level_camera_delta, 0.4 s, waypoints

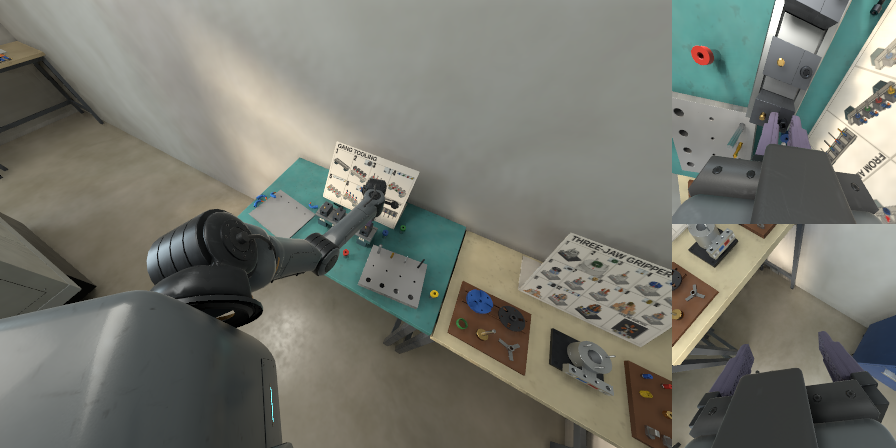R 431 696 -267, 62 79 4, 20 -11 -97, 94. L 148 819 575, 0 100 0, 35 0 94, 18. Base. Head 76 56. Camera 1801, 0 83 56, 100 0 0

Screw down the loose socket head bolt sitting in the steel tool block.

R500500500 L500500501500505500482 B500500500
